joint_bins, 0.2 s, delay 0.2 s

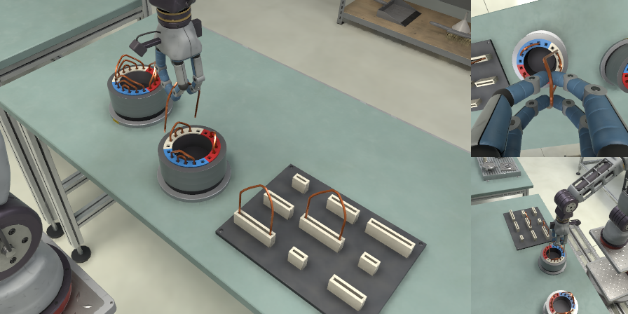R joints -4 8 115 0 57 -75, 715 34 1079, 0 0 -100, 18 98 0, 0, tips 19 -7 146, 18 7 146, -18 7 146, -18 -6 146. Torso joints 409. Base. Camera 217 -539 1636, 54 46 -71, 66 -75 1

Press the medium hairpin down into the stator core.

128 130 130 128 124 128 0 128 128 128 128 128 128 128 128 128 128 128 128 128 128 128 128
